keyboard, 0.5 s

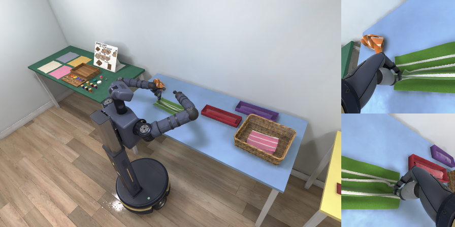R 16 1269 1367, -15 99 -9, 84 17 51, 0, tips 14 38 125, 17 52 126, 7 44 67, -10 42 60, -21 41 54. L -239 1272 1554, -5 99 -16, -26 -17 -95, 0, tips 10 -42 124, 17 -52 126, 7 -45 62, -10 -43 56, -22 -42 51. Base. Camera 1336, -7 69 72, 99 10 0

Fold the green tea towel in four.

R> d11 f15 w13 i8 e2 l14 L> d9 f14 w11 i16 q2 l4
